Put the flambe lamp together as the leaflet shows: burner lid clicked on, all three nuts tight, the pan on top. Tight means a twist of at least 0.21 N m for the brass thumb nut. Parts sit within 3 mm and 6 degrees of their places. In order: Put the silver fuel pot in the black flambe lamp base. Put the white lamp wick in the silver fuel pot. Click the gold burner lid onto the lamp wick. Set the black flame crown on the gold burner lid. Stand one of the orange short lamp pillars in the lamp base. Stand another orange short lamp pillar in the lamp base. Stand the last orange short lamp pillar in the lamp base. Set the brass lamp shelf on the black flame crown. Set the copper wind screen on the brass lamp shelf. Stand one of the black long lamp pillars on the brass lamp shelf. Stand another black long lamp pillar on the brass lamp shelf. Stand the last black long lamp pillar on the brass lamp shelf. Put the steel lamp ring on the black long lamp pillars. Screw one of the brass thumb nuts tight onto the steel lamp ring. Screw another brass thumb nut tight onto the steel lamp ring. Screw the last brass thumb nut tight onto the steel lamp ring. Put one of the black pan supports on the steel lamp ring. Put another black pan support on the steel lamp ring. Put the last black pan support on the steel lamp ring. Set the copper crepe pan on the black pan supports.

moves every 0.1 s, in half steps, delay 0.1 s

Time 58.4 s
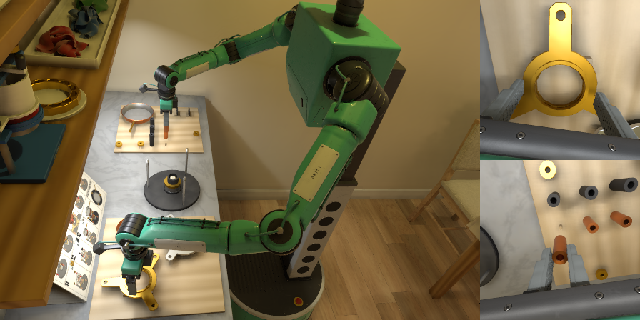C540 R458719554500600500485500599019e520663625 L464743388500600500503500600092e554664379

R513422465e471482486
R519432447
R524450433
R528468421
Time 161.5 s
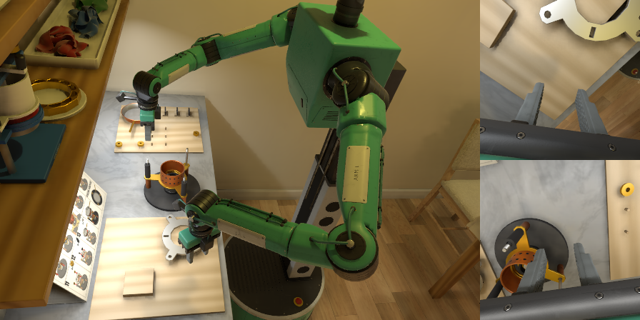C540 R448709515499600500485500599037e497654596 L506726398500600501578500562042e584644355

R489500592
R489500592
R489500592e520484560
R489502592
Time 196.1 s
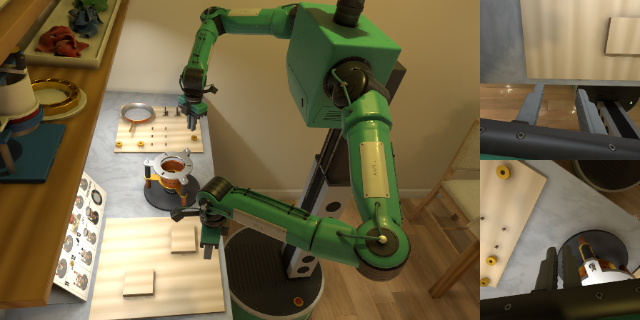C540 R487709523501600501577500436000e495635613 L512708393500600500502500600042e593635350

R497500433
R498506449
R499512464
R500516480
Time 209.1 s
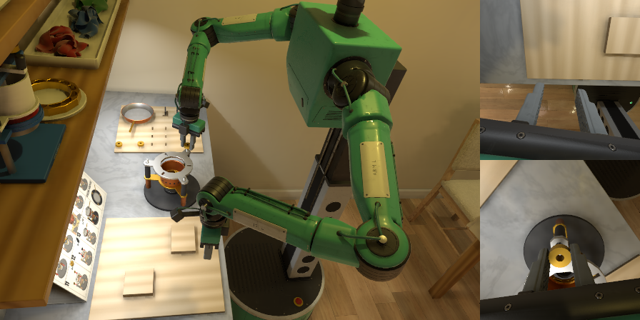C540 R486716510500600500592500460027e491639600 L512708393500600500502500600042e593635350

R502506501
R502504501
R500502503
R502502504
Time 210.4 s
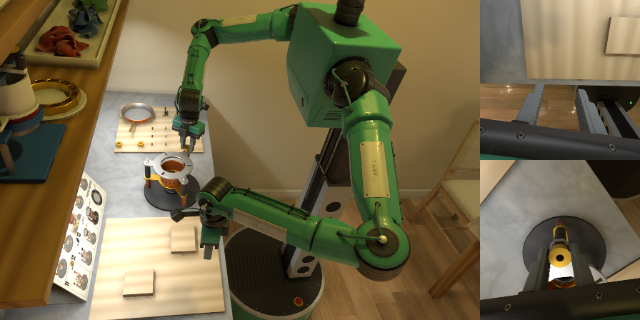C540 R486719510500600500592500460027e492640600 L512708393500600500502500600042e593635350

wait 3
R500500503
R500502503
hold
R500502503500506500500
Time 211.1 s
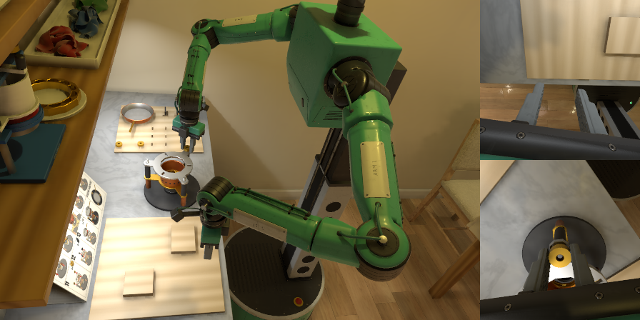C540 R486719510500600500592500460027e492640600 L513708393500600500502500600042e593635350

R500504503500516500500
R500504503500530500500
R500504503500542500500
R500502503500558500500
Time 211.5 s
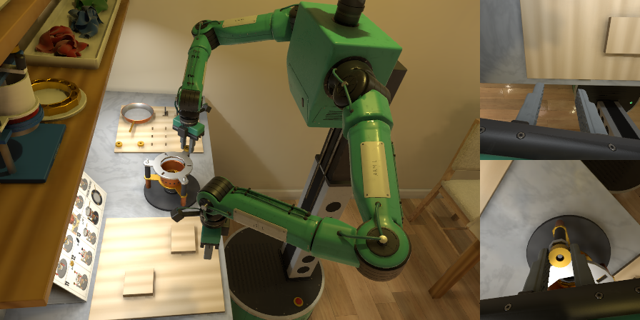C540 R486719510500600500578500438027e493642600 L513708393500600500502500600042e593635350

R500502503500572500500
R500502503500582500500
R500502503500588500500e510522500
R500502503500592500500
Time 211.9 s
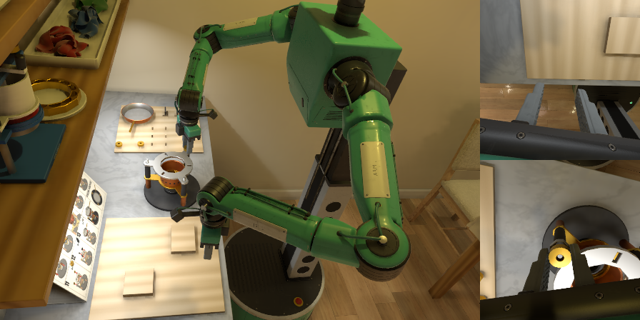C540 R486719510500600500536500407027e495647601 L513708393500600500502500600042e593635350

R500502503500594500500
R500502503500594500500
R502502501500594500500
R500502503500594500500
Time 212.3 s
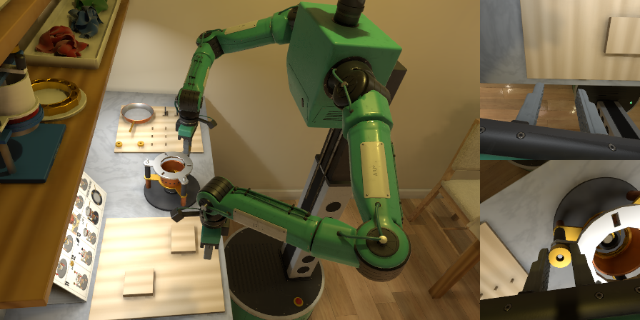C540 R486719510500600500467500406027e498653602 L513708393500600500502500600042e593635350

R500502503500592500500
R500502503500592500500
R500502503500594500500
R500502503500594500500
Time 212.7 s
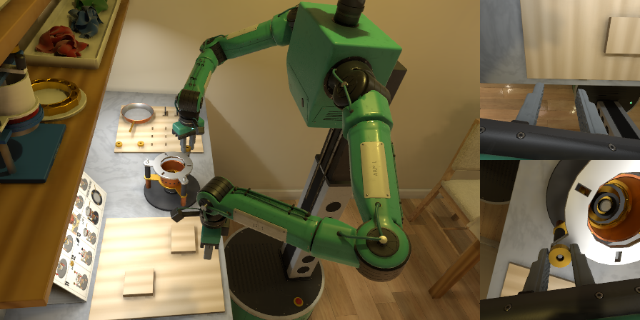C540 R486719510500600500414500449027e503660602 L513708392500600500502500600042e593635350

R500502503500592500500
R500502503500586500500
R500502503500578500500e516522495
R500502503500564500500
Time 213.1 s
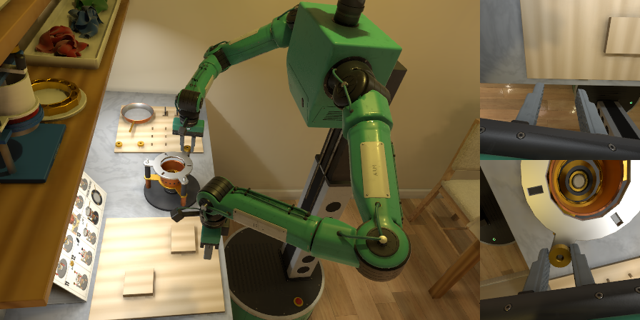C540 R486719510500600500401500516027e507666601 L513708393500600500502500600042e593635350

R502502504500550500500
R502502504500536500500
R502502504500522500500
R502502504500512500500
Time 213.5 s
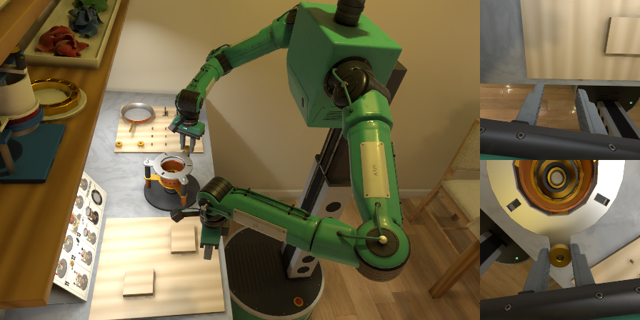C540 R486719510500600500407500538027e509668600 L512708392500600500502500600042e593635350

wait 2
R502504504
R500504503
R500506503
hold
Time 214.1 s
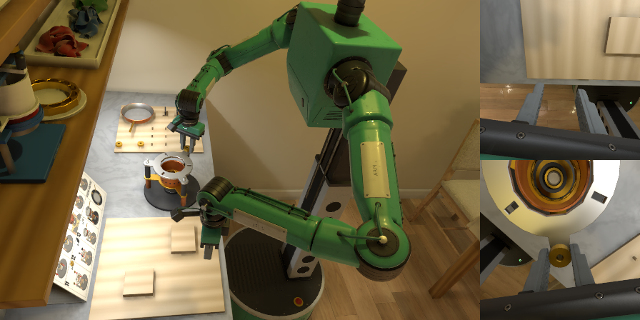C540 R486719510500600500408500540027e509669600 L513708393500600500502500600042e593635350

hold
R500508503500506500500
R502508504500516500500
R500508503500530500500
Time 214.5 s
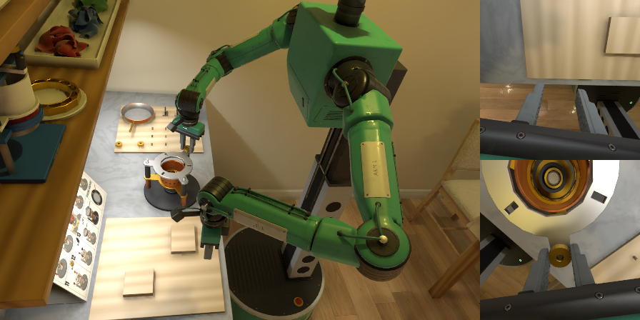C540 R486719510500600500410500543027e510669600 L513708393500600500502500600042e593635350

R500508503500542500500
R500508503500558500500
R500508503500572500500
R500508503500582500500
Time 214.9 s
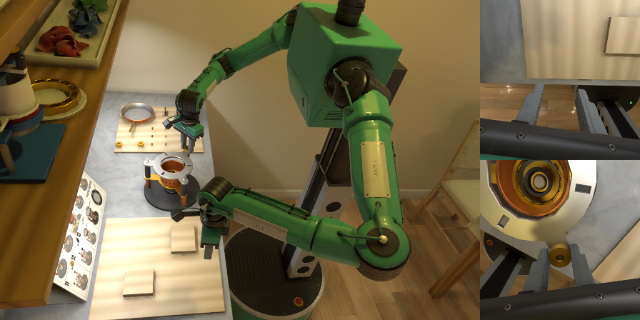C540 R485719510500600500431500572027e514674598 L513708393500600500502500600042e593635350

R500506503500588500500
R500506503500592500500e530534483
R500506503500594500500
R500506503500594500500
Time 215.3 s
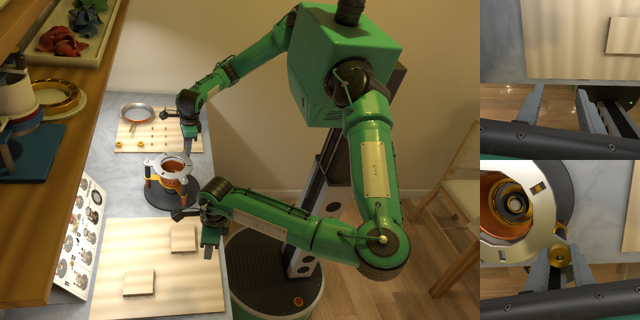C540 R485719510500600500490500599027e520681595 L513708393500600500502500600042e593635350

R502506501500594500500
R502506501500594500500
R502506501500592500500e537532470
R500506503500592500500
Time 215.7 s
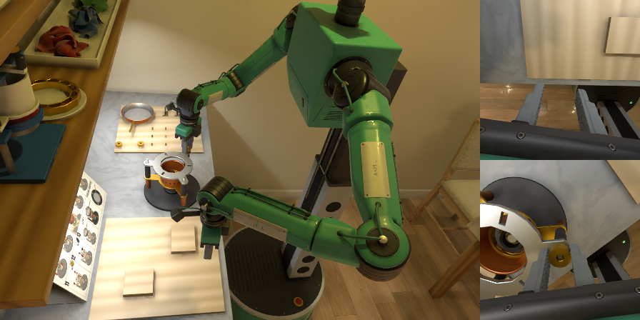C540 R485719510500600500563500577027e529689589 L513708393500600500502500600042e593635350

R500506503500592500500
R500506503500588500500
R500506503500578500500
R500506503500564500500e529518471
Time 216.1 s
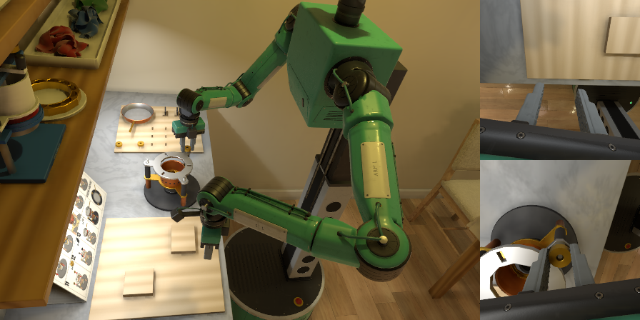C540 R486719510500600500595500531027e538695581 L513708392500600500502500600042e593635350

R500506503500552500500
R500506503500536500500
R500506503500522500500
R500506503500512500500
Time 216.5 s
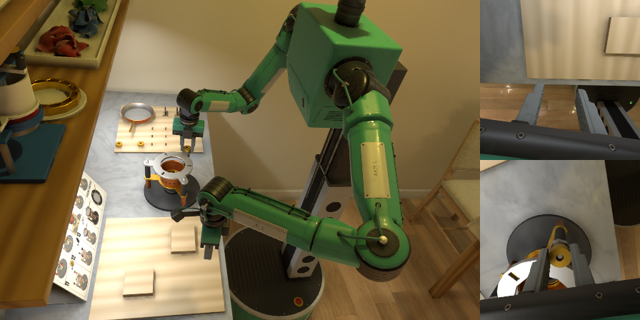C540 R486719510500600500600500498027e541697577 L513708393500600500502500600042e593635350

hold
hold
R500504503500500500514
R500502503500500500511
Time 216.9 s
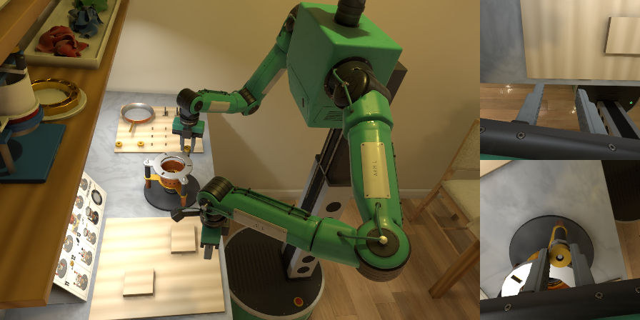C540 R486719510500600500600500494037e542697577 L513708393500600500502500600042e593635350

hold
R503496502500498500500
R503496502500490500500
R503498502500480500500
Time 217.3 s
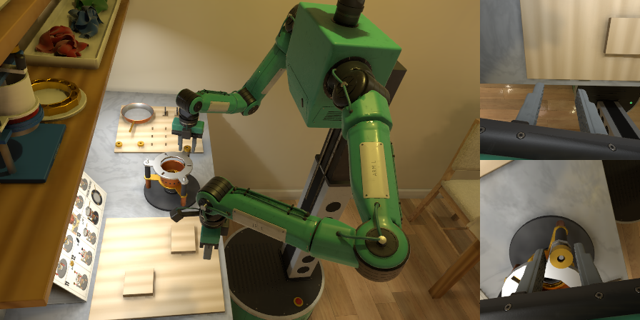C540 R485720510500600501600500496038e541697577 L512708393500600500502500600042e593635350

R502498501500464500500
R502500501500446500500e469482529
R500498503499428502500
R500498503498412499500
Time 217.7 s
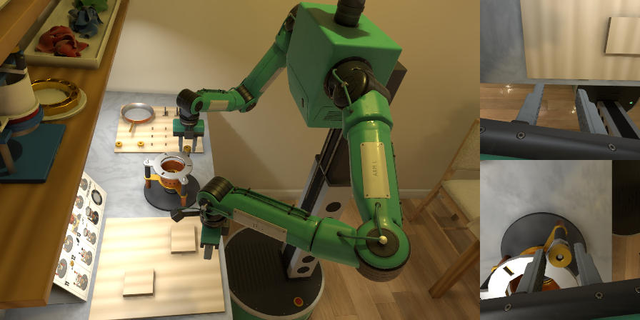C540 R485720510500600501596500529038e536694583 L512708392500600500502500600042e593635350

R502498501498404499500
R502498501500400500500e450462538
R502498501500398500500
R500498503498398499500
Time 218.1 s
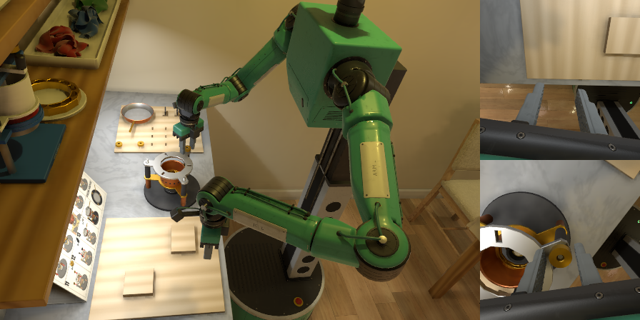C540 R485719510499600501551500586038e525686591 L512708393500600500502500600042e593635350

R502498504498398499500
R502498504500398500500
R502498501500400500500
R502498501498400499500
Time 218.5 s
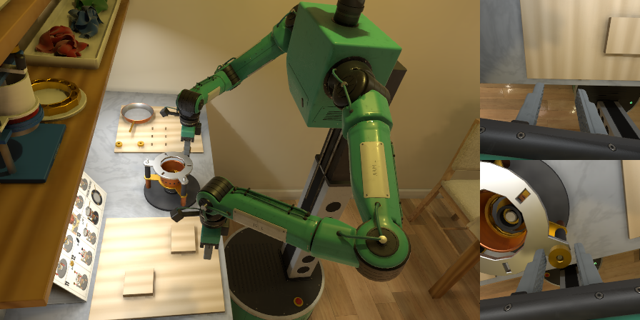C540 R485720510499600500476499597038e517678597 L512708393500600500502500600042e593635350

R502498501498398499500e461456516
R502500504500398500500
R503498502500398500500
R503498502500398500500
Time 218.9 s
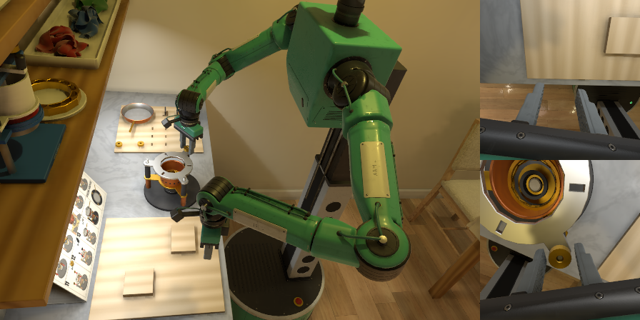C540 R485720510500600500415500553038e510669600 L512708393500600500502500600042e593635350

R502498501500398500500
R502498501500398500500
R500498503500398500500
R502498504500398500500
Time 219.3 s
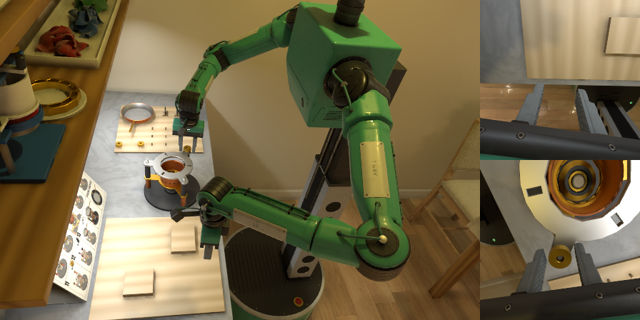C540 R485720510500600500405500469038e504661601 L512708393500600500502500600042e593635350

R502498504500398500500
R502498501500398500500
R502498501500398500500
R503498502498398499500
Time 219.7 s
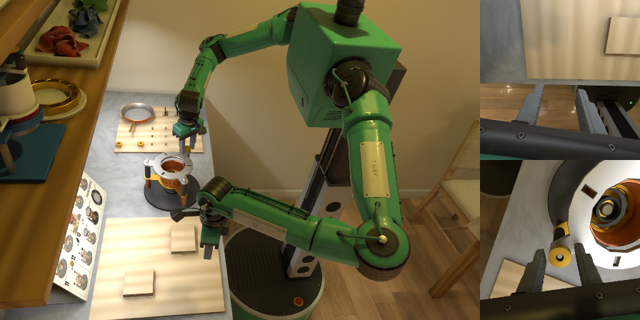C540 R485720510500600500446500416038e499654601 L512708393500600500502500600042e593635350

R502498504500398500500
R502498501500398500500
R502498501500398500500
R502498504500398500500
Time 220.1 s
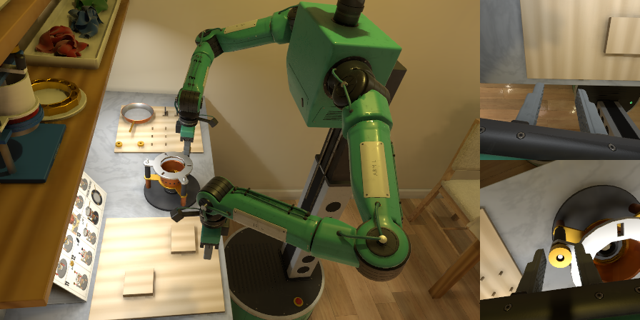C540 R485720510500600500530500405038e495647601 L512708393500600500502500600042e593635350

R503498502500400500500e480466493
R503498502500406500500
R502498501498422499500
R502498501498438499500
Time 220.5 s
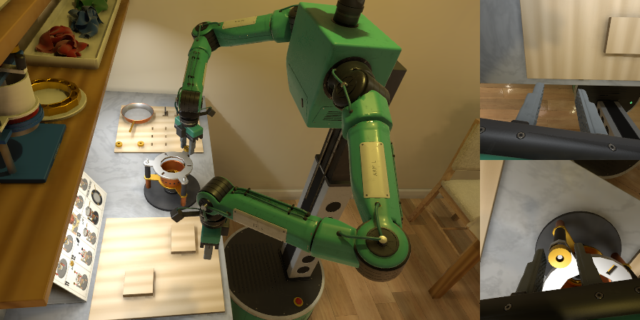C540 R486720510500600501580500441038e492641600 L512708393500600500502500600042e593635350

R502498504500456500500
R502498504500472500500
R502498501500486500500
hold
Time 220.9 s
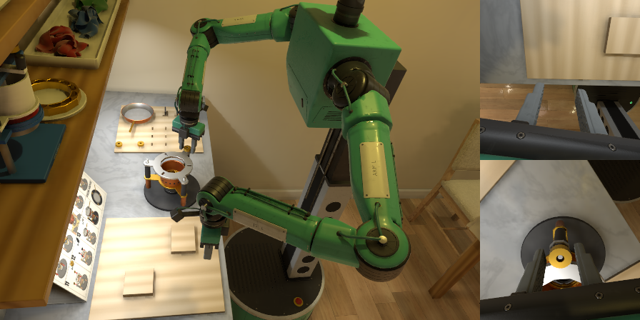C540 R486720510500600500594500467038e491639599 L512708393500600500502500600042e593635350

hold
hold
R502500504500502500495
hold
hold
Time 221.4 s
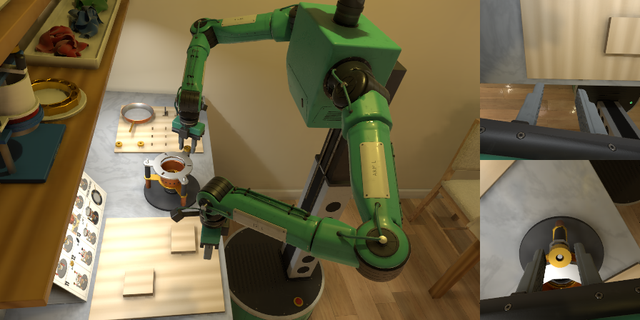C540 R486720510500600501594500467033e491639599 L512708393500600500502500600042e593635350

R502498501500500500495
hold
R502498501500500500495
hold
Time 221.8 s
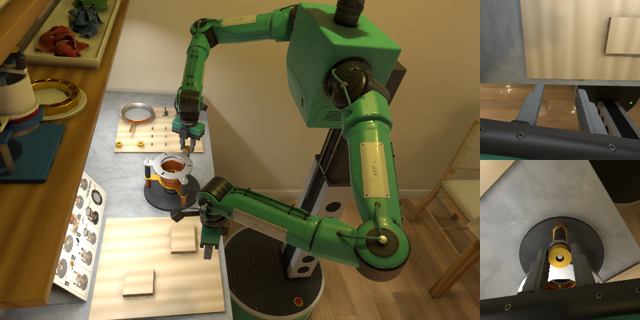C540 R486720510500600501594500467027e491639599 L512708393500600500502500600042e593635350

hold
R500498503499504502500
R500498503499514502495
R500498503500530500500
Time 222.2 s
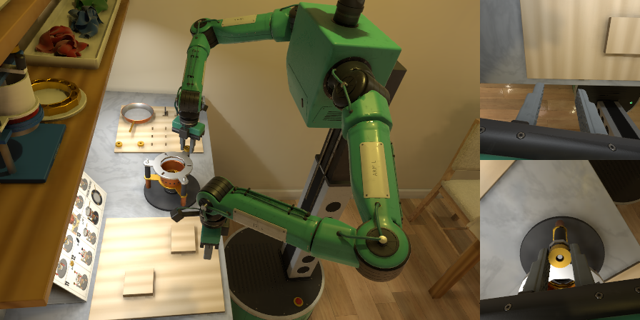C540 R486720510500600501593500462027e491640599 L512708393500600500502500600042e593635350

R502498501500550500500
R502498501500568500500
R502498501500586500500
R500498503499598502500
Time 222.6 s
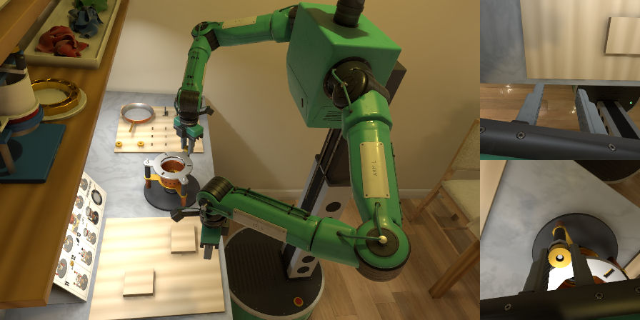C540 R486720510501600500555500417027e493644600 L512708393500600500502500600042e593635350

R500498503499604502500
R500498503500606500500
R502498501500606500500
R502498501500606500500e516526499
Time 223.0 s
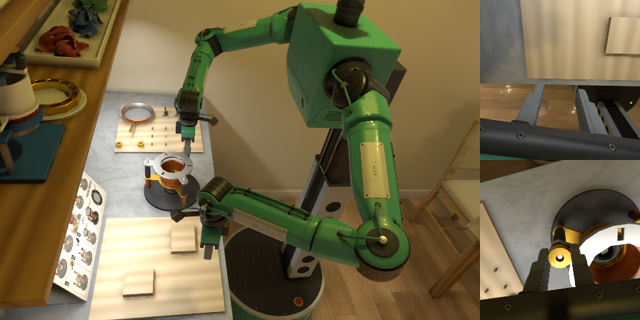C540 R486720510501600500489500401027e497651601 L513708393500600500502500600042e593635350

R502498501500606500500
R502498501500606500500
R502498501500606500500
R502498501500606500500
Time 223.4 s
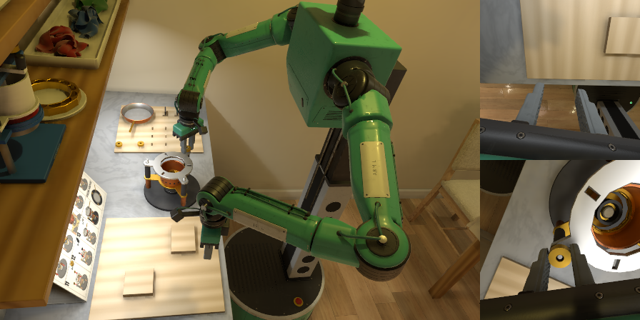C540 R486720510500600500415500448027e502658602 L512708393500600500502500600042e593635350

R502496501500608500500
R502496501500608500500
R502496501500606500500
R502496501500606500500
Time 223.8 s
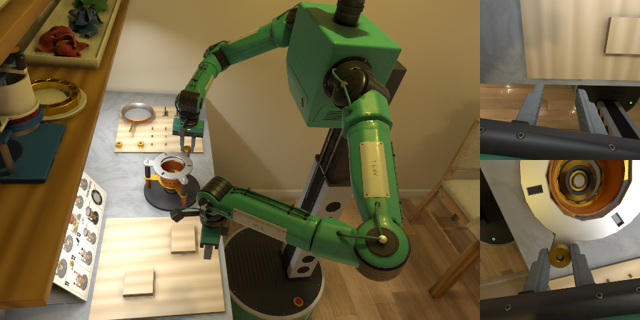C540 R486720510500600500401500516027e508666601 L512708393500600500502500600042e593635350

R502496501500606500500
R502496501500606500500e524534488
R502496501499606502500
R500496503499606502500
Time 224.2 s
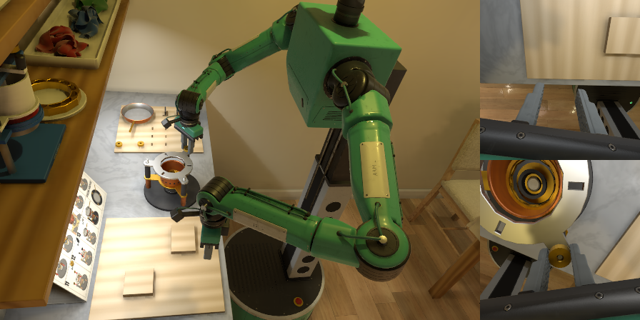C540 R486720510500600500444500583027e514675598 L512708393500600500502500600042e593635350

R500496503500606500500
R500496503500606500500
R502496501499606502500
R502496501499606502500e539534471
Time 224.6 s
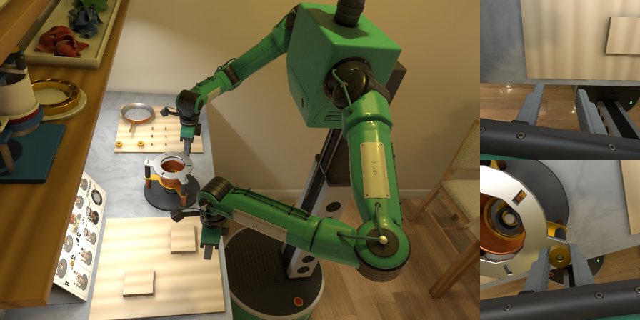C540 R486720510500600500531500595027e523684593 L512708393500600500502500600042e593635350

R499496502500606500500
R499496502500606500500
R500496503499606502500
R500496503499606502500e544534458
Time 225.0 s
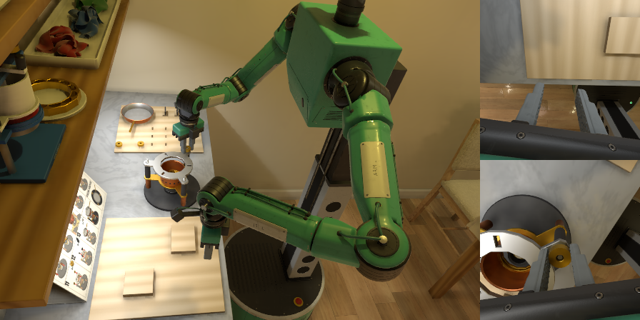C540 R486720510500600500585500553027e533692586 L513708393500600500502500600042e593635350

R500496503500604500500
R500496503500592500500
R500496503500576500500
R502496501500558500500e523510469
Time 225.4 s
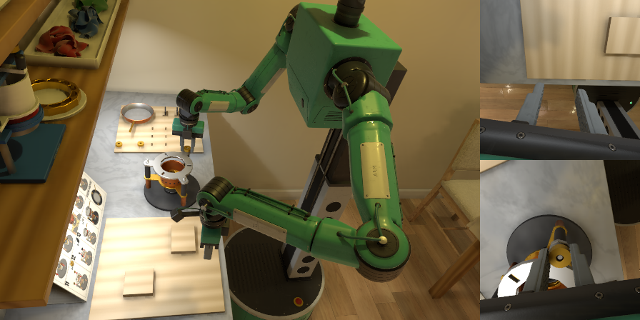C540 R486720510501600500599499486027e542698576 L513708392500600500502500600042e593635350

R502496501500538500500
R502496501500520500500
R502496501500508500500
hold
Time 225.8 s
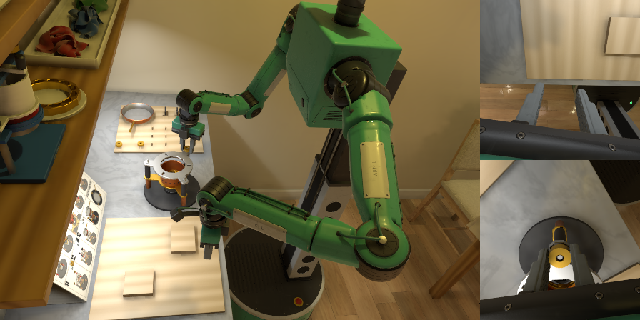C540 R486720510501600500594500466027e545699573 L512708393500600500502500600042e593635350

hold
R502496501500498500514
R502496501500498500511
hold
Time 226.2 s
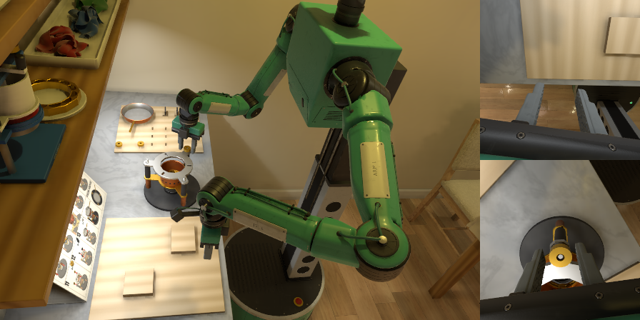C540 R485719510500600500594500467038e544699573 L512708393500600500502500600042e593635350

hold
R503500502500492500500
R503498502500480500500
R500498503500456500500
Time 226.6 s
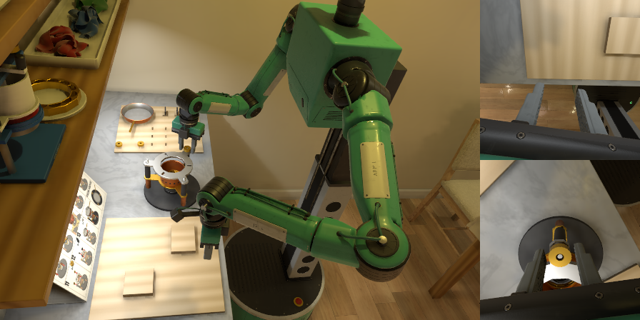C540 R486720510500600501596500474038e544698574 L512708393500600500502500600042e593635350

R500498503500430500500
R500498503500410500500e453474547
R503498502498398499500
R503498502498394499500
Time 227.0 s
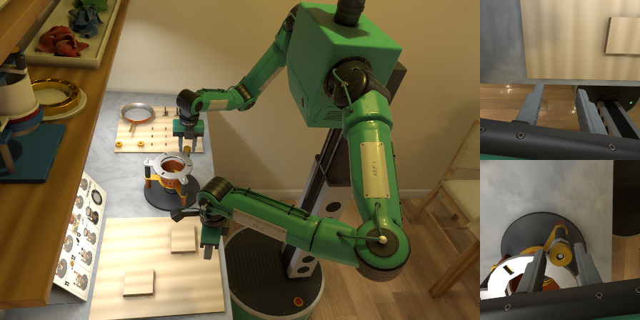C540 R485720510500600501593500537038e535693583 L512708393500600500502500600042e593635350

R503498502498394499500e447462545
R500498503500392500500
R500498503500392500500
R502498504498394499500
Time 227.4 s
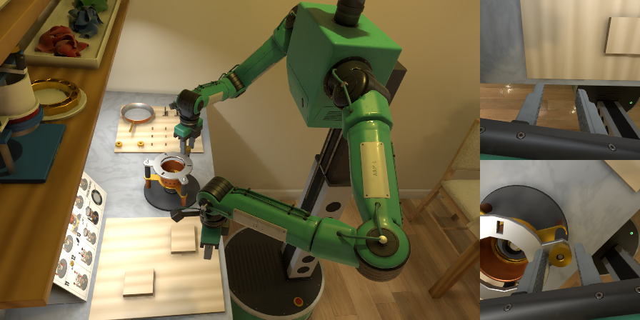C540 R485720510499600501537499593038e524685592 L512708393500600500502500600042e593635350

R503498502498394499500
R503498502498392499500
R502498501498392499500
R502498501500392500500e458454516
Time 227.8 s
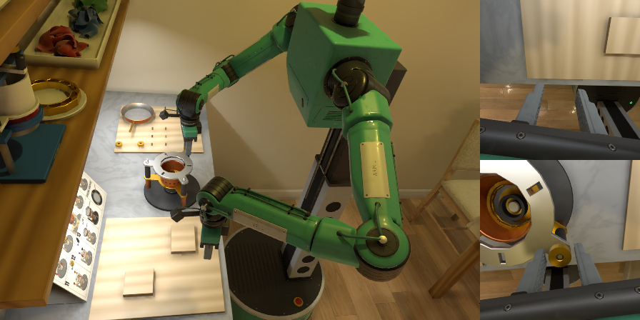C540 R486720510499600500457500590038e516676598 L512708393500600500502500600042e593635350

R502498504500392500500
R502498504500392500500
R500498503500392500500
R502498501500392500500
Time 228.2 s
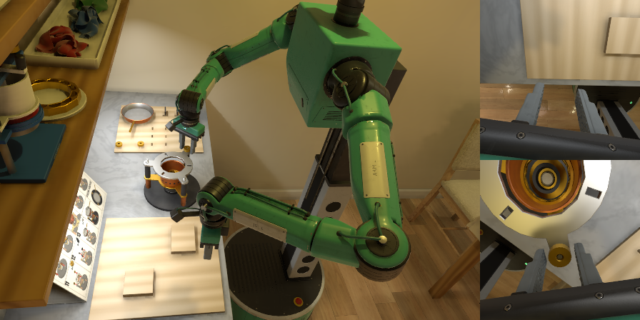C540 R486720510499600500405500530038e508667601 L512708393500600500502500600042e593635350

R502498501500394500500
R502498501500394500500
R500498503500392500500
R500498503500392500500
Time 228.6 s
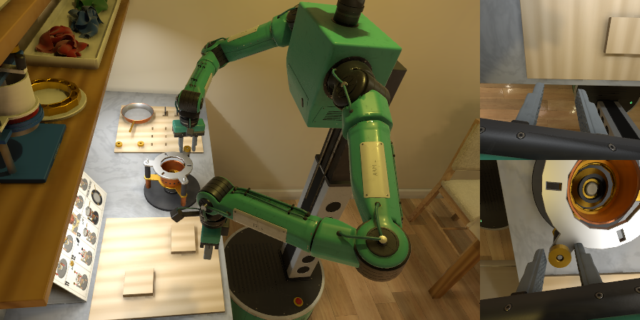C540 R485720510500600500418500442038e502659602 L512708393500600500502500600042e593635350

R503498502500392500500
R503498502500392500500
R503496502500392500500
R502496504500392500500
